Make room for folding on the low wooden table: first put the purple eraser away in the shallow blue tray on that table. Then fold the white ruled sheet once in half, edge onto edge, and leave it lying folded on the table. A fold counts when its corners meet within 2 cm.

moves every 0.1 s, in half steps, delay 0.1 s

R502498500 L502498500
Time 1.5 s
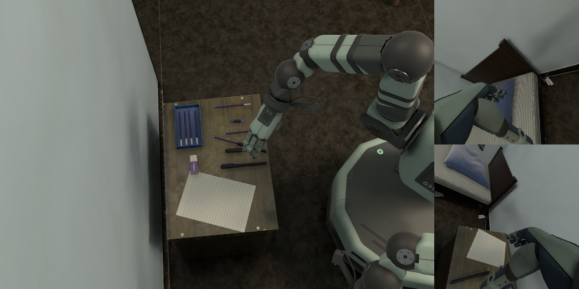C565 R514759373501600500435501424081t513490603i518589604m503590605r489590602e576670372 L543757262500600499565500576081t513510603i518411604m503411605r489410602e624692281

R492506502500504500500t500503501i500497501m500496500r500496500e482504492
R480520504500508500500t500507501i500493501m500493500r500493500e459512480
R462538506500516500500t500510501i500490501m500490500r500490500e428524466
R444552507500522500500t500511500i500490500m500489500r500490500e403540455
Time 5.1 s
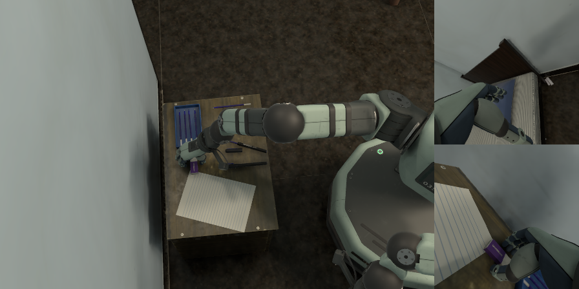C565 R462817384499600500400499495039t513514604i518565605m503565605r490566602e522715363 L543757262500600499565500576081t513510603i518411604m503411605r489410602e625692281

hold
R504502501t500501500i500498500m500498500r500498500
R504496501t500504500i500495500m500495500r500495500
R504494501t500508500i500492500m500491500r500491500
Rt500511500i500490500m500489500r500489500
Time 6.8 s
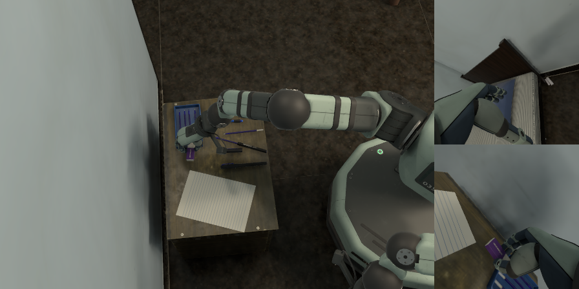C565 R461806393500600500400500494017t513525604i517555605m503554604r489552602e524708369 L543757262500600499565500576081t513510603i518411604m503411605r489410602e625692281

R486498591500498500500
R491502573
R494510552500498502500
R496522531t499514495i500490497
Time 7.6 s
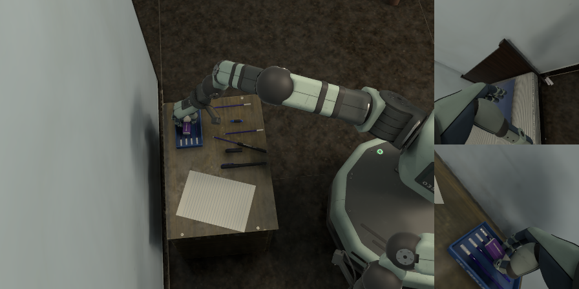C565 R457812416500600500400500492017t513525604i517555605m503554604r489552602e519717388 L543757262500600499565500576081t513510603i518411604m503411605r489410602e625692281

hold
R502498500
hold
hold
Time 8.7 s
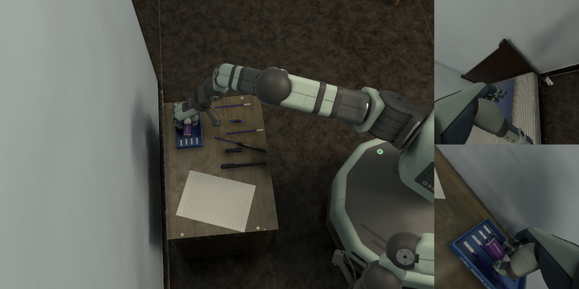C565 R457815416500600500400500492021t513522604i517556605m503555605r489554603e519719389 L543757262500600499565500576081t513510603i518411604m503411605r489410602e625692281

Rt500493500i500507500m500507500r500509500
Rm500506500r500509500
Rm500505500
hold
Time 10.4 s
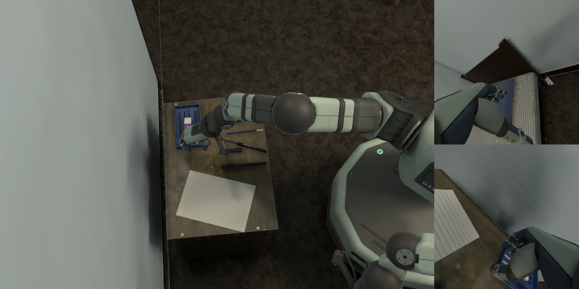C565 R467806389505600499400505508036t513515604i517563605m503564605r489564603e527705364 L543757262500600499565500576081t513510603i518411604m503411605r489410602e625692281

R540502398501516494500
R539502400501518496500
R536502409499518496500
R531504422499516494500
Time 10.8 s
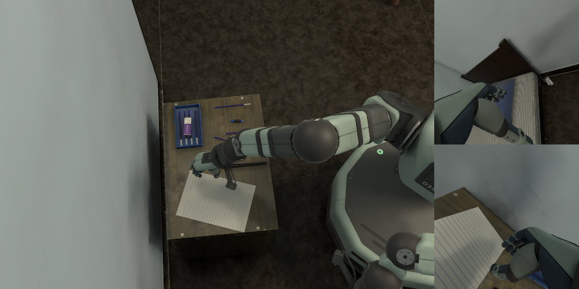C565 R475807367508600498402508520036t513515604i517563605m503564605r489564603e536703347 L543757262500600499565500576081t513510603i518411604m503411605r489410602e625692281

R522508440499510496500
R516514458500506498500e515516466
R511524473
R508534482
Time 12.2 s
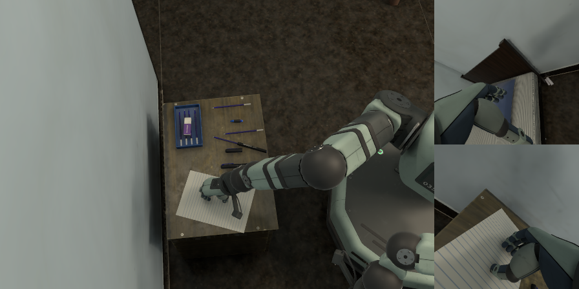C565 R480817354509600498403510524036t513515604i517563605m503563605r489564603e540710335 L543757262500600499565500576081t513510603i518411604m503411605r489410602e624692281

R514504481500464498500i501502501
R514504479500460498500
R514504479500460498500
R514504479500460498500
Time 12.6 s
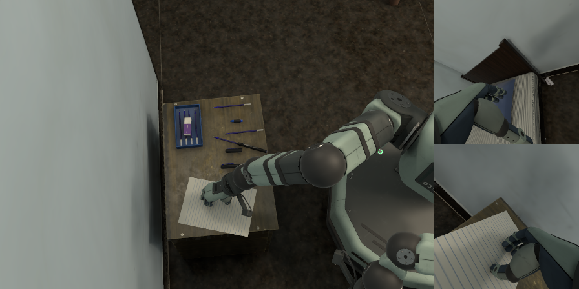C565 R481816351509600500400509499037t513515604i518565606m504564605r489564603e539709336 L543757262500600499565500576081t513510603i518411604m503411605r489410602e624692281

R514504481500460498500m500501500
R515504483500460498500i501500500
R515504483500462498500m499501500
R515504485500462498500i500499500
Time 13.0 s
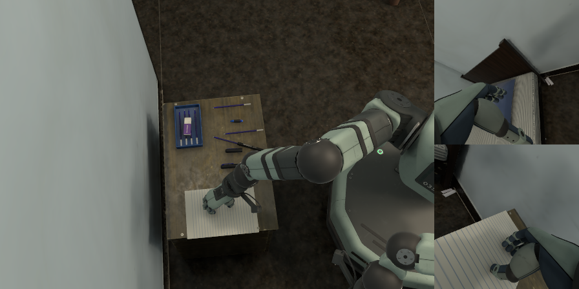C565 R483817347509600503404509472037t513515604i518565606m504564605r489564603e538709338 L543757262500600499565500576081t513510603i518411604m503411605r489410602e624692281

R516504487500460498500
R516504489500460498500e486510509
R516504489502460498500i501500500
R514502491502460498500
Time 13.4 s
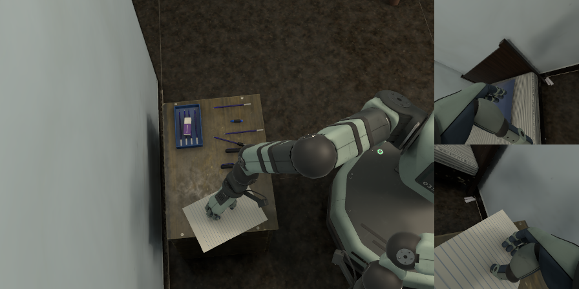C565 R486817344508600505416509447037t513515604i517564605m503564605r489564603e535709341 L543757262500600499565500576081t513510603i518411604m503411605r489410602e624692281

R513502495500460498500m500500501
R514502497500462500500
R514502497502462500500
R514502499502460498500
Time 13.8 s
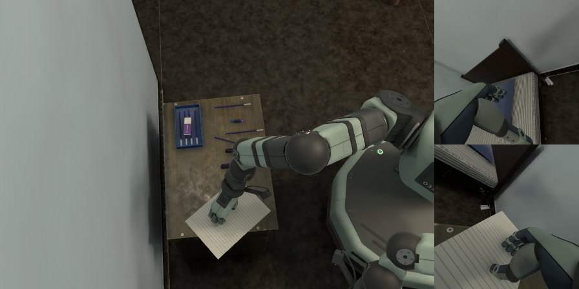C565 R488817343506600507433509426036t513515604i518563605m503563605r489564603e532711344 L543757262500600499565500576081t513510603i518411604m503411605r489410602e624692281

R514502499500460498500
R515504501500462500500m501501500
R515502501502462500500m501502500
R515502503502460500500
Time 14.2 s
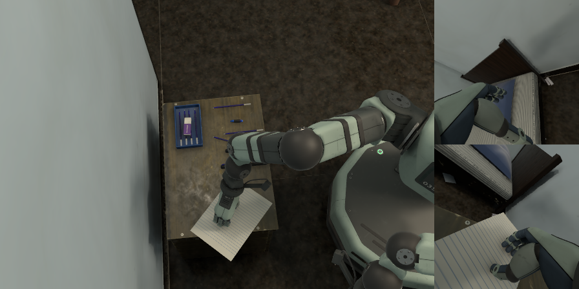C565 R490817342504600509456509411036t513515604i518563605m503563605r489564603e529713347 L543757262500600499565500576081t513510603i518411604m503411605r489410602e625692281

R515502503502460500500
R515502503500462500500
R513504503500462498500
R513504503502460500500
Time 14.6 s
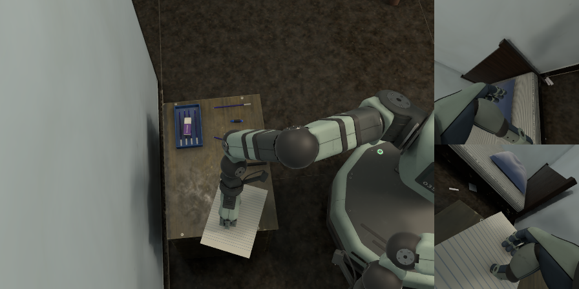C565 R492817342501600510482510402037t513515604i518564605m504564605r489564603e527715349 L543757262500600499565500576081t513510603i518411604m503411605r489410602e625692281

R515502503502460500500i500501501m500501501
R513502503502466500500
R509502504502472500500
R507496503502484500500i500501500e498498509
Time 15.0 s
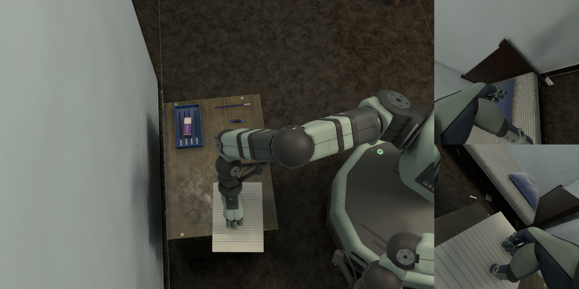C565 R494817342499600510508510401036t513515604i518564606m504564606r489564603e526717350 L543757262500600499565500576081t513510603i518411604m503411605r489410602e625692281

R505488503
R502474502m499500500
R502464502i500499499m500499499
R502474500
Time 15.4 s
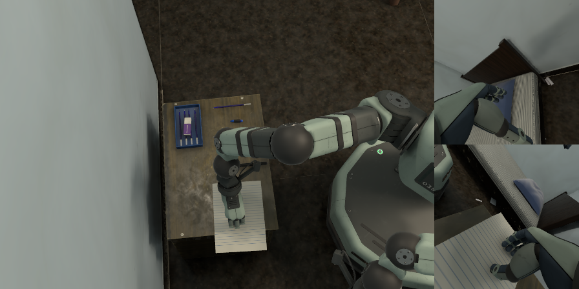C565 R495814343499599510515510402037t513515604i518565606m504565606r489564603e526715351 L543757262500600499565500576081t513510603i518411604m503411605r489410602e625692281

hold
hold
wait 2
Rt500497501i499504501m500497499r500499499
Rt500490502i498512502m500484489r501488494
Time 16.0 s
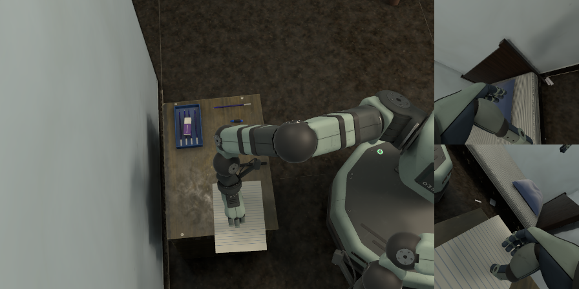C565 R495811343499599510515510402036t513515604i518563605m504564605r489564603e527713351 L543757262500600499565500576081t513510603i518411604m503411605r489410602e625692281

Rt500481500i496520500m501477476r502474480
Rt500479498i496520498m501478465r502472465
Rt500484497i497513497m502489470r500484463
Rr501494477
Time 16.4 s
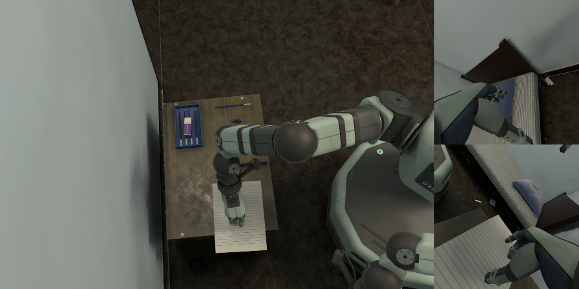C565 R495811343499599510515510402051t513498605i514583606m504540581r491539582e527713351 L543757262500600499565500576081t513510603i518411604m503411605r489410602e625692281

Rm500499493r501499490
Rm500500497r501500495
hold
R503498495502500502500t500508501i500498500
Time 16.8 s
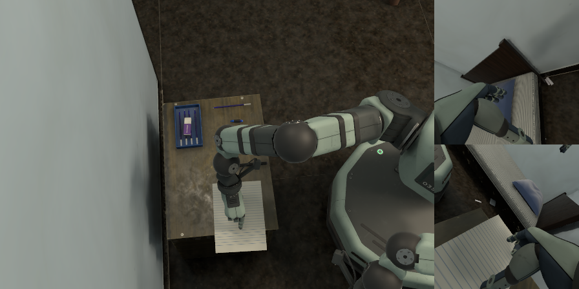C565 R495811343499599510515510402059t513490603i513585605m505536563r492533558e527713351 L543757262500600499565500576081t513510603i518411604m503411605r489410602e625692281

R504496481511502502500t500512501i500494500
R504494462519504502500t500514501i500492500
R507494443525504503500t500512500i500492499
R509494435531506504500t500511500i500492499
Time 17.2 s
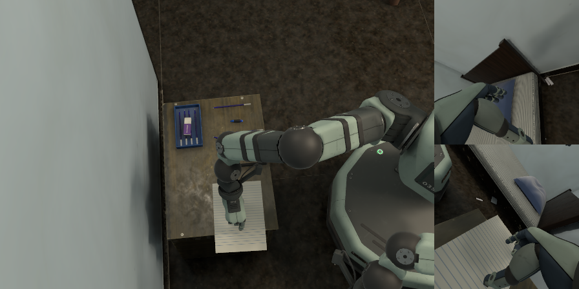C565 R495811339498599517513517402045t513500604i513578606m505537562r492534556e531712346 L543757262500600499565500576081t513510603i518411604m503411605r489410602e625692281

R510494431533508503500t500506500i500491500
R508494431534508505500t500505500i500495500
R508494431534508505500t500501500i500499500
R507496435533508503500t500506500i500494500m500500499r500500499
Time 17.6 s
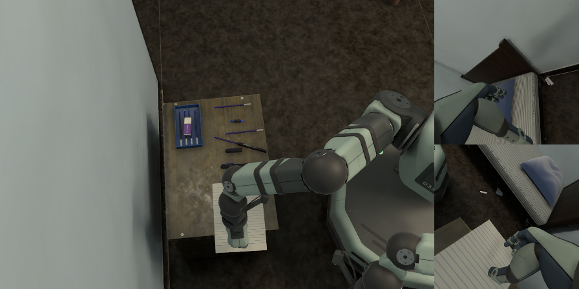C565 R496810326497592539508540409030t513510604i513568605m505537562r492534556e542712331 L543757262500600499565500576081t513510603i518411604m503411605r489410602e625692281

R505500446531506504500t500501500i500498500m500499500
R506514460527504503500t500503500i500496500
R505534476521502502500t500499500i500501500m500500501
R502548491516500501500
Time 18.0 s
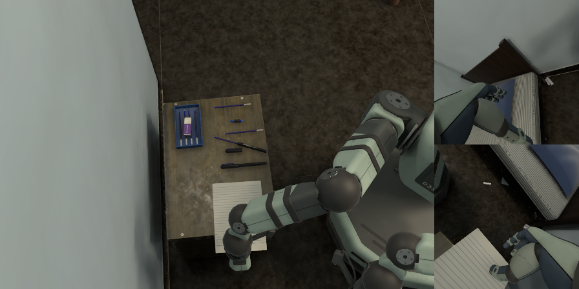C565 R497810315498580559503560420025t513513604i513565605m505536562r492534555e547717324 L543757262500600499565500576081t513510603i518411604m503411605r489410602e625692281

R501550506513500501500
R500540520511500502500
R501520533
R498504541
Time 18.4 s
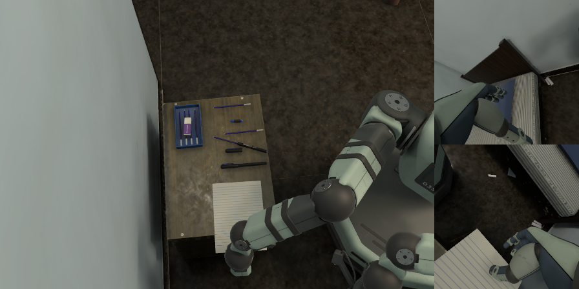C565 R497820316498574568503568426026t513513604i513566605m505537563r492534555e546726322 L543757262500600499565500576081t513510603i518411604m503411605r489410602e625692281

R498498541
R501498533
R502498518
hold
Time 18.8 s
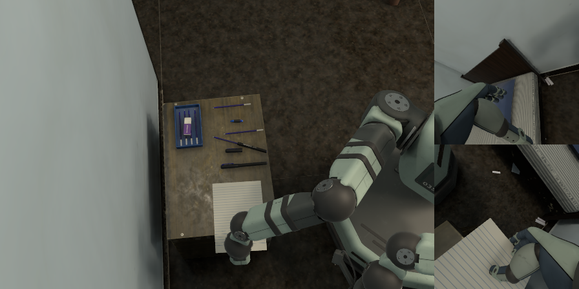C565 R497821324497573568503568427026t513512604i513566605m505537563r492534555e546725322 L543757262500600499565500576081t513510603i518411604m503411605r489410602e625692281

hold
R500498500
Rt500501500i500499500
R500494500t500505500i500495500
R500490498
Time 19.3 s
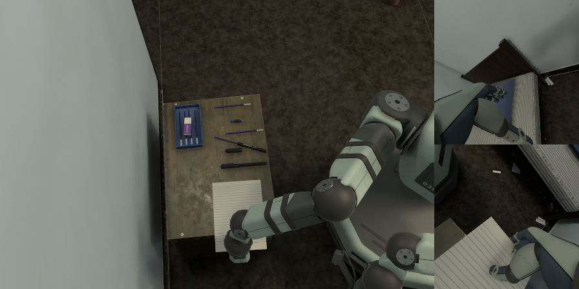C565 R497821324497573568503568427026t513513604i513566605m505537563r492534555e546725322 L543757262500600499565500576081t513510603i518411604m503411605r489410602e625692281

R499488496t500504500i500495500
R499488496t500504500i500495500
R499488496i500495500
R499488496t500503500i500495500
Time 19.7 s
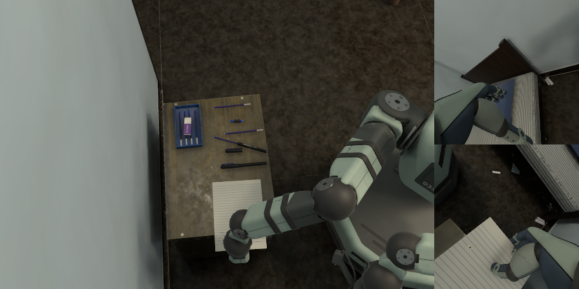C565 R497819324497573568503568427018t513518604i513560605m505537563r492534555e546724322 L543757262500600499565500576081t513510603i518411604m503411605r489410602e625692281

R501488496t500503500i500495500
R504488497t500504500i500495500
R504490497t500504500i500495500
R502490498t500504500i500494500
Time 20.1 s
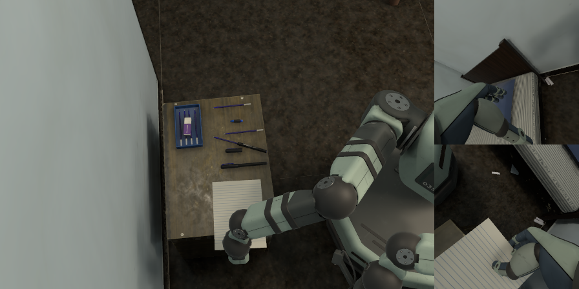C565 R496817323497573568503568427012t513521604i513554606m505537563r492534555e546722323 L543757262500600499565500576081t513510603i518411604m503411605r489410602e625692281

R501488496t500504500i501494500
R501488496t500504500i501494500
R501488496t500504500i501494500
R502488498t500504500i501494499
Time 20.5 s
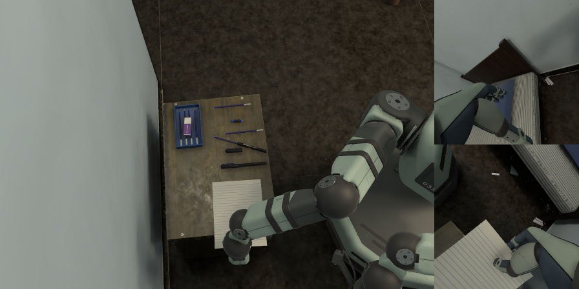C565 R496815322497573568503568427004t513526604i514547606m505537563r492534555e547721323 L543757262500600499565500576081t513510603i518411604m503411605r489410602e625692281

Rt500504500i501494498
Rt499504500i500495498
Rt500504500i500498499
Rt500505500
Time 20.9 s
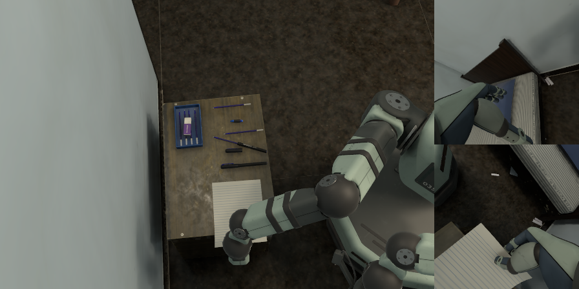C565 R496814322497573568503568427000t513530605i515541605m505537563r492534555e547721323 L543757262500600499565500576081t513510603i518411604m503411605r489410602e625692281

R502498500t500506500
Rt500507500i500498500
Rt500507499
Rt500508499
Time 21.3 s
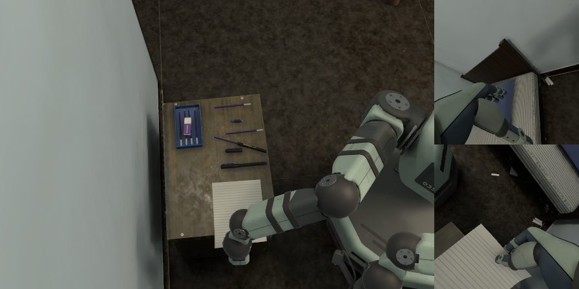C565 R497814321497573568503568427000t512533606i514543605m505537563r492534555e547721323 L543757262500600499565500576081t513510603i518411604m503411605r489410602e625692281

Ri500497499
Rt501509497i501494498m500500498r500500499
Rt501510497i501492497m500500497r500500498
R501486504496502501500r500500497
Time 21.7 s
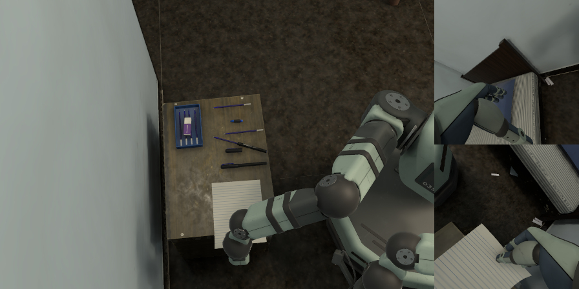C565 R497814321497573568503568427000t512535606i514545606m505537562r492534555e547721323 L543757262500600499565500576081t513510603i518411604m503411605r489410602e625692281

R502466508491506504500m500500497
R501442514484512510500
R500422518478516511500m500500498r500501499
R501414522476518511500
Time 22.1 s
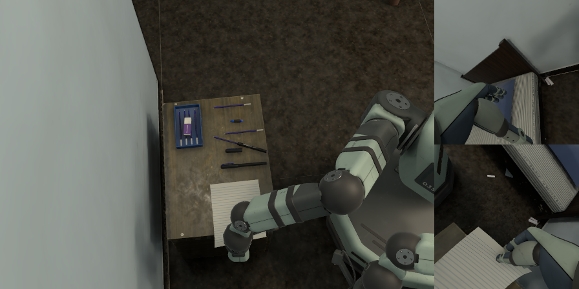C565 R497808323498577563497563423000t512535606i514545606m505537559r492534552e549714324 L543757262500600499565500576081t513510603i518411604m503411605r489410602e625692281

R501420524474520512500
R501424533471516510500
R498426547468508505500
R498432558465502499500
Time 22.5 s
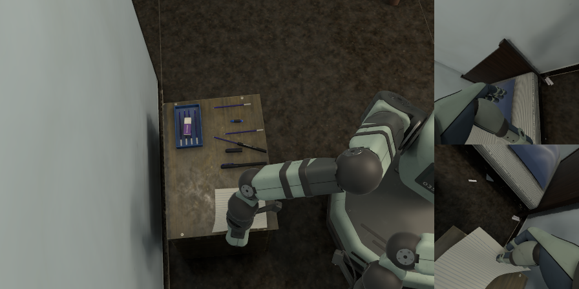C565 R496791327498588547482546413000t512535606i514545606m505537558r492535551e555699330 L543757262500600500565500576081t513510603i518411604m503411605r489410602e625692281

R498442562465500497500
R499454564465500499500
R498460568465500499500
R499466572463500498500
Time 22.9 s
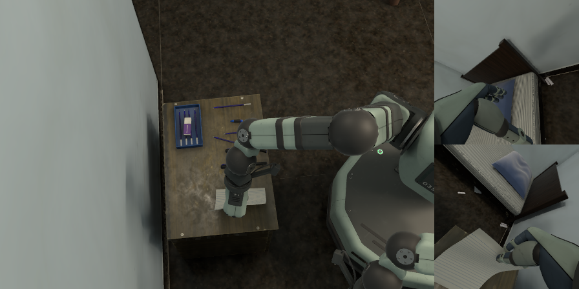C565 R496780339499597523481523404000t512535606i514545606m505537558r492535551e551688347 L543757262500600499565500576081t513510603i518411604m503411605r489410602e625692281

R499474572465500497500e457490599
R499482572465500499500e460502600
R497488572465500499500e461512608 L502500500
R497496576465500499500e464520624
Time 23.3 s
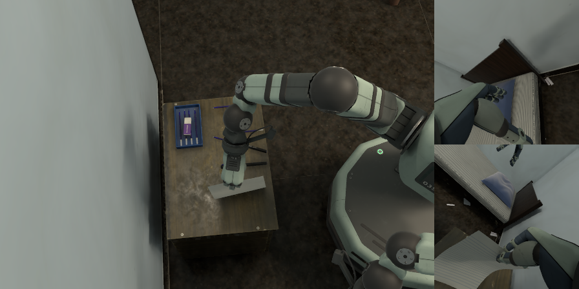C565 R495774353500600497481497402000t512535606i514545606m505537558r492535551e543685368 L543757262500600499565500576081t513510603i518411604m503411605r489410602e625692281

R498506578467500499500e471530635
R498522578469500498500e473546628
R497534574473500499500
R499546566477500499500
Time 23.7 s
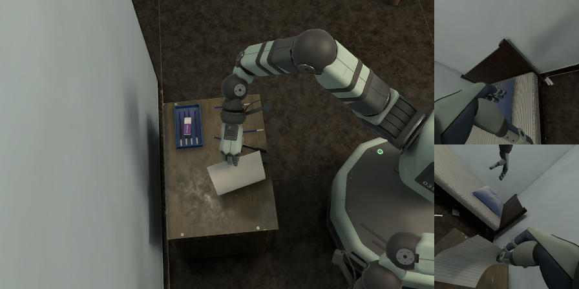C565 R495776368501596473481473405000t511535606i514545606m505537558r492535551e537691394 L543757262500600499565500576081t513510603i518411604m503411605r489410602e625692281

R501556553482500500500
R500564531488500500500
R500566502
R501560475
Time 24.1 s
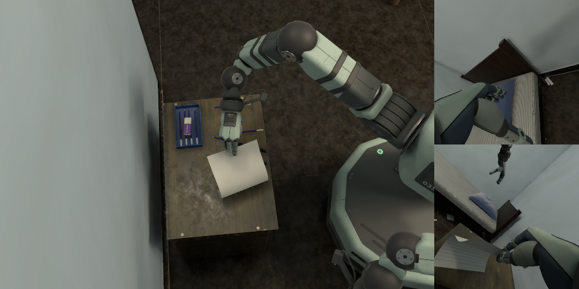C565 R494787378501591460481461410000t511535606i514545606m505537558r492535551e531706410 L543757262500600499565500576081t513510603i518411604m503411605r489410602e625692281

R503550454506500499500
R503542446508500500500
R505536444508500500500
R504534448506500501500
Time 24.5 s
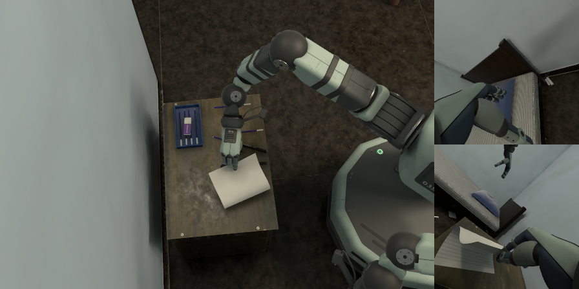C565 R495799370502592462481463409000t511535606i514545606m505537558r492535551e527711407 L543757262500600499565500576081t513510603i518411604m503411605r489410602e625692281

R502532453506500501500
R502530461504500501500
R504528469504500501500
R502522481
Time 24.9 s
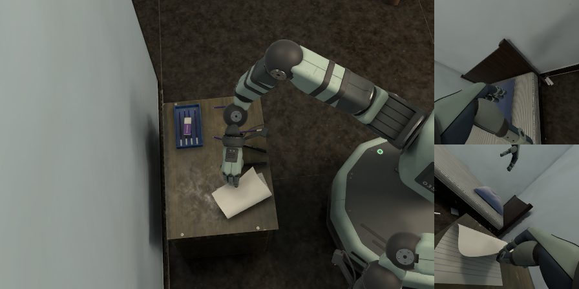C565 R495807361502594466481467407000t511535606i514545606m505537558r492535551e524713402 L543757262500600499565500576081t513510603i518411604m503411605r489410602e625692281

hold
hold
hold
R502498500
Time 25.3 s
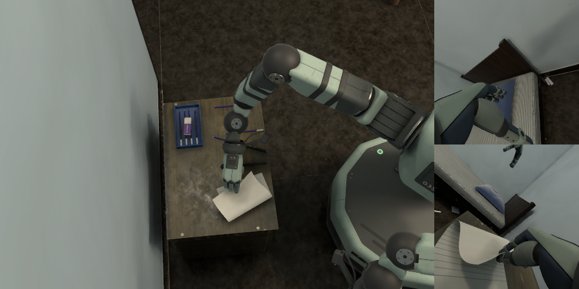C565 R495810358501594467481468407000t511535606i514545606m505537558r492535551e523714402 L543757262500600499565500576081t513510603i518411604m503411605r489410602e625692281

hold
R502498500
hold
hold
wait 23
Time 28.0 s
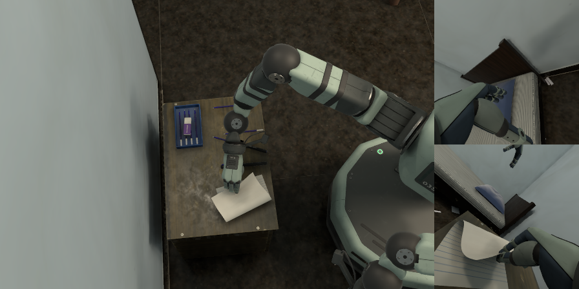C565 R495810358501594467481468407000t512535606i514545606m505537558r492535551e523714401 L543757262500600499565500576081t513510603i518411604m503411605r489410602e625692281

hold
hold
hold
hold
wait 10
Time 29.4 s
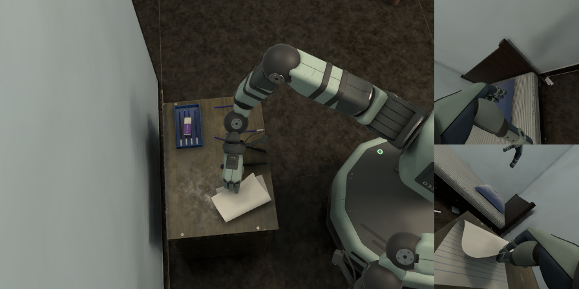C565 R495810358501594467481468407000t512535606i514545606m505537558r492535551e523714401 L543757262500600499565500576081t513510603i518411604m503411605r489410602e625692281

hold
hold
hold
hold
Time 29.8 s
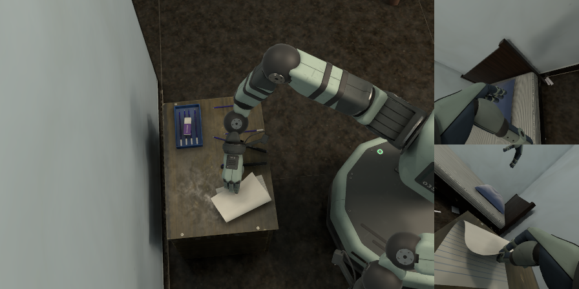C565 R495810358501594467481468407000t511536605i514545606m505537558r492535551e523714401 L543757262500600499565500576081t513510603i518411604m503411605r489410602e625692281

hold
hold
hold
hold
